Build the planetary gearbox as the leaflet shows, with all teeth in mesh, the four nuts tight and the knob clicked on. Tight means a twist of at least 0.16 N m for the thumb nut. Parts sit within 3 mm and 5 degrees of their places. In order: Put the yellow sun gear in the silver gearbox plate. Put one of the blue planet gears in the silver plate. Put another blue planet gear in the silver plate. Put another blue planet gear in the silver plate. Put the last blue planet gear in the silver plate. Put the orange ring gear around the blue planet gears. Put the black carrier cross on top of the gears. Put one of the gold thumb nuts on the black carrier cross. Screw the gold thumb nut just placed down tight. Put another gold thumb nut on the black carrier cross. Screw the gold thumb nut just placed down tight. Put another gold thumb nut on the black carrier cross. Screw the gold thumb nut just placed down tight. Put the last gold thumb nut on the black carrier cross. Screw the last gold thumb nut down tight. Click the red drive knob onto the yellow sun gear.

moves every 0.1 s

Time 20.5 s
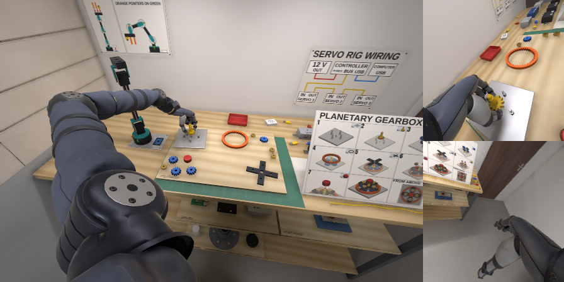C540 R632572194500600500579500562096t515488623i521606624m504606625r487607622l472604602e562520117 L473624414517597483429500430018t515477624i516432625m506455563r490458556l478458551e415554339 E552540

hold
L500505499500501500500
L500511498
L500509499500501500500
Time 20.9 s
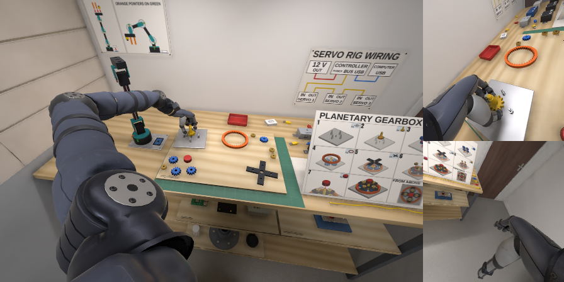C540 R632572194500600500579500562096t515488623i521606624m504606625r487607622l472604602e562520117 L473626414517597483428500430018t515477624i516432625m506455563r490458556l478458551e416555339 E552540

hold
L500500500
hold
hold
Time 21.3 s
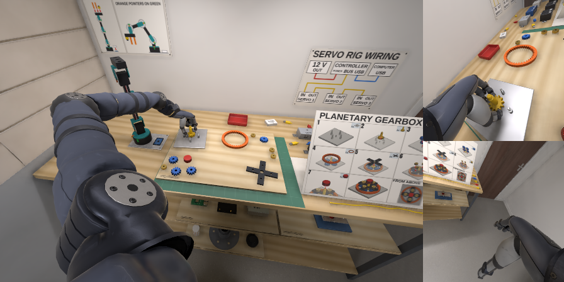C540 R632572194500600500579500562096t515488623i521606624m504606625r487607622l472604602e562520117 L473627414517597483428500431018t515477624i516432625m506455563r490458556l478458551e416555340 E552540

L501501500500501500500
L501501500500503500500
L500502500
L500504500
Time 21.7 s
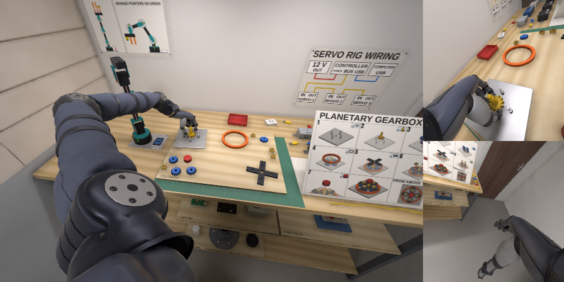C540 R632572194500600500579500562096t515488623i521606624m504606625r487607622l472604602e562520117 L473628414516597482426500433018t515477624i516432625m506455563r490458556l478458551e417556340 E552540

L500505500
L500504500
hold
hold
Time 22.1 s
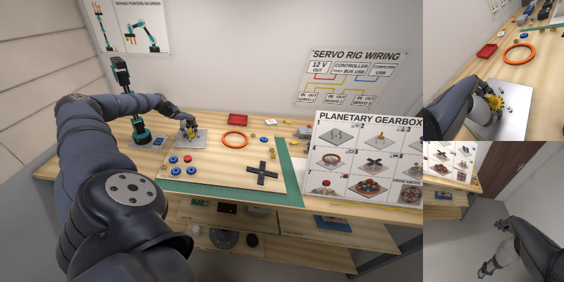C540 R632572194500600500579500562096t515488623i521606624m504606625r487607622l472604602e562520117 L473629414516597482426500433018t515477624i516432625m506455563r490458556l478458551e417556340 E552540

hold
L501501500
L501503500
L500504500
L500504500
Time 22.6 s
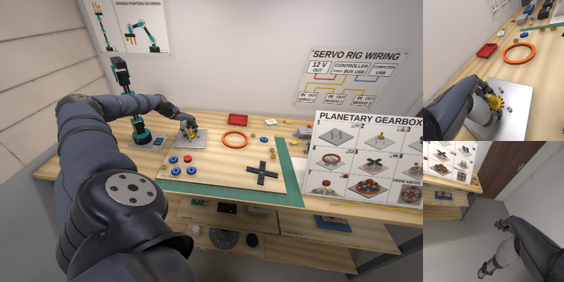C540 R632572194500600500579500562096t515488623i521606624m504606625r487607622l472604602e562520117 L474630414516597482426500433018t515477624i516432625m506455563r490458556l478458551e417556341 E552540

hold
hold
hold
Lt503483496i502516495
Lt501494499i501506499
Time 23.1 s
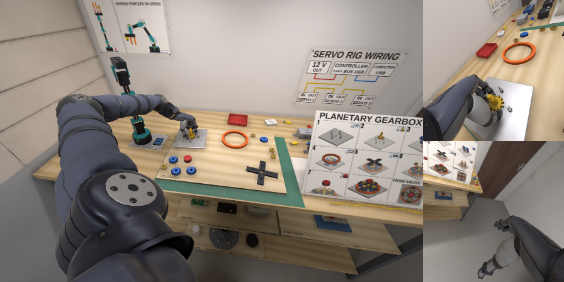C540 R632572194500600500579500562096t515488623i521606624m504606625r487607622l472604602e562520117 L473630415516597482426500433018t515477624i516432625m506455563r490458556l478458551e417557341 E552540

Lt500501500i500499500
Lt499502500i500498500
Lt500503500i500497500
Lt500504500i500496500
Lt500510500i500489500m500501505r500500503l500501504
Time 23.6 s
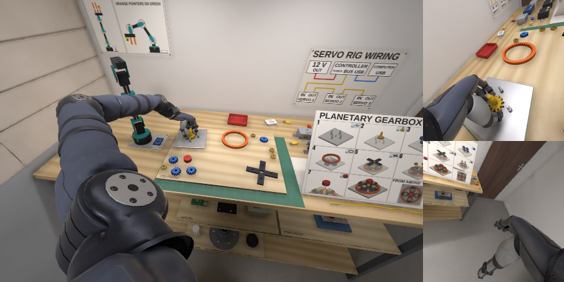C540 R632572194500600500579500562096t515488623i521606624m504606625r487607622l472604602e562520117 L474630415516597482426500433024t516481624i516428625m506455563r490458556l478458551e417557341 E552540

Lt500511500i500488500m500502507r500501504l500501503
Lt499511500i499489500m500501509r500500505l501502506
Lt499507500i500493500m500500506r500501504l500500503
Li500496500m500499504r500500503l500500503
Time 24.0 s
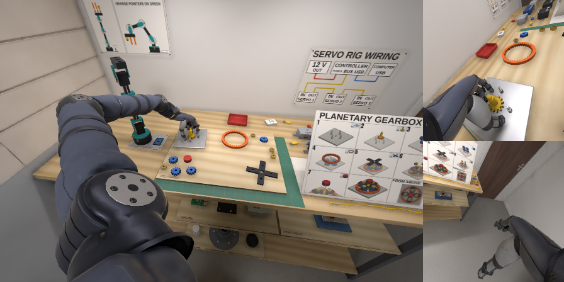C540 R632572194500600500579500562096t515488623i521606624m504606625r487607622l472604602e562520117 L474631414516597482426500433040t515491624i515415625m506457572r490459562l478460556e417557341 E552540

Lt499500500i500501500r500502504l500501503
L500500500t500490500i500508500r500501503
L499491500t501481499i501517499m500500497r500500499l501500499
L499479500t502474496i502523497r500500497
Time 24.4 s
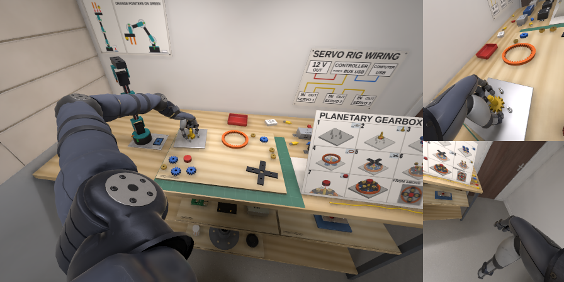C540 R632572194500600500579500562096t515488623i521606624m504606625r487607622l472604602e562520117 L473628414516597482426500433022t516479624i516426625m506456572r490459564l479461558e417556340 E552540

L498466498500497500500t500505500i500497500m500500501r500500501l501500501
L495460492501494502500t499513501r500500502l500500502e482486484
L489465476503487505500r500500502
L483476460504481507500i499495500r500500501l500500501
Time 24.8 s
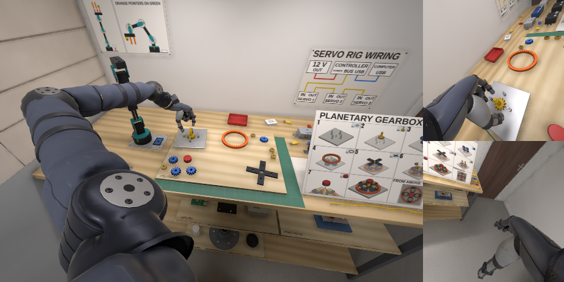C540 R632572194500600500579500562096t515488623i521606624m504606625r487607622l472604602e562520117 L470614408513598487436498423033t515486624i515420625m506456574r490459565l479461559e409549333 E552540

L482487453504480507500
L485494455503480506500
L487500457502481506500e499453472
L487504458502482506500e499464474
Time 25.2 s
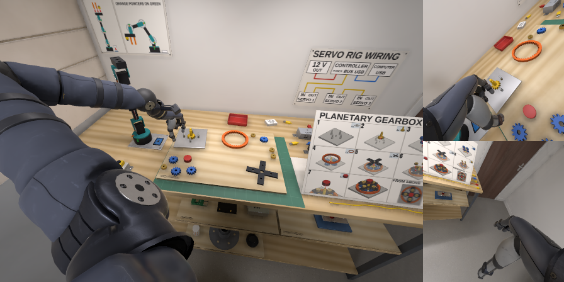C540 R632572194500600500579500562096t515488623i521606624m504606625r487607622l472604602e562520117 L463612389506600495461498408034t515487624i515419625m506456574r490460566l479461560e403528317 E552540

L487505458503483505500e494481474
L488512465503485504500
L491521476502487504500
L496526488501492503500
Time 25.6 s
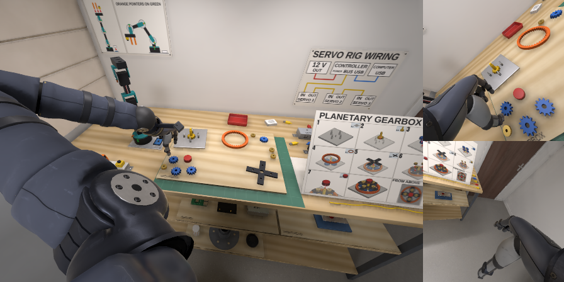C540 R632572194500600500579500562096t515488623i521606624m504606625r487607622l472604602e562521117 L458617377501600500479500402034t515487624i515419625m506456574r490460566l479461560e400526310 E552540

L499525496
L500516499
hold
L500500500
